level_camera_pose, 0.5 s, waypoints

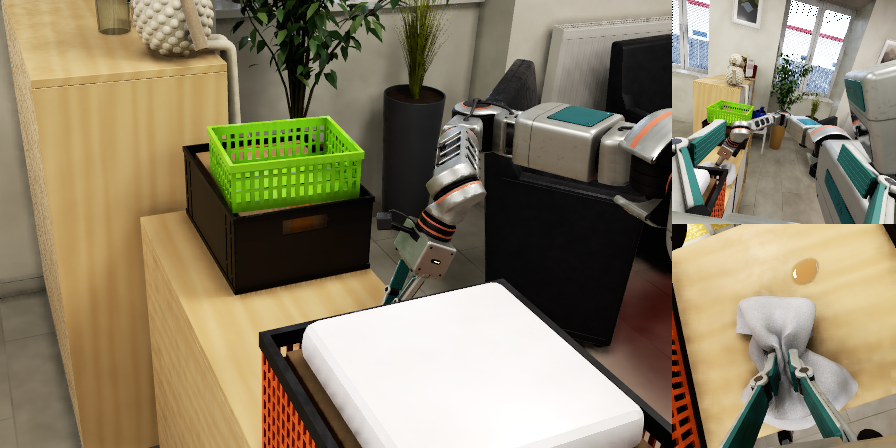R 119 798 1156, -39 92 -11, -28 0 96, 13. L 505 333 860, -34 7 94, 94 1 34, 144. Camera 1662, 2 47 88, 100 -4 0
R530699539461592489472500596013 L626583465466507594594501534144

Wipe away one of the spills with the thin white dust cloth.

R530704539462592489471500596008
